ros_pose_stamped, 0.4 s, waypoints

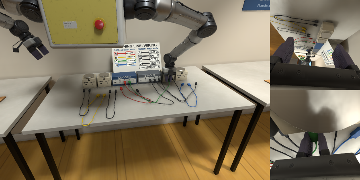R 382 -436 782, 0 0 -100, 18 -98 0, 17. L 223 384 1029, 8 -46 -88, 99 17 0, 94. Base. Camera -706 -210 1270, 88 3 -47, 2 -100 -2
right_pose: {position: {x: 0.3820, y: -0.4361, z: 0.7816}, orientation: {x: -0.996, y: -0.089, z: 0.001, w: 0.001}}
right_gripper: {position: 0.0167}
left_pose: {position: {x: 0.2228, y: 0.3841, z: 1.0294}, orientation: {x: 0.625, y: 0.742, z: -0.155, w: 0.186}}
left_gripper: {position: 0.0940}
base: {forward: 0.0000, left: 0.0000, turn_left: 0.000}

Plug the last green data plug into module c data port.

right_pose: {position: {x: 0.3932, y: -0.4334, z: 0.7802}, orientation: {x: -0.996, y: -0.089, z: 0.001, w: 0.000}}
right_gripper: {position: 0.0000}
left_pose: {position: {x: 0.2227, y: 0.3841, z: 1.0294}, orientation: {x: 0.625, y: 0.742, z: -0.155, w: 0.186}}
